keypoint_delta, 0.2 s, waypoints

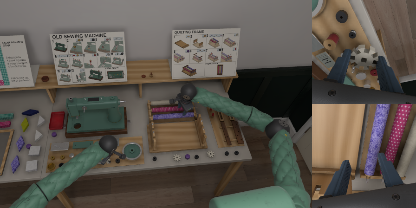R 206 1228 926, -5 99 14, -48 -14 87, 47. L -221 1265 613, -18 98 11, -52 0 -85, 44. Base. Camera 1391, 3 78 62, 100 -4 0

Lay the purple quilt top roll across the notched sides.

R483506507491500503511496511 L500500500506500508495500492 B500500500
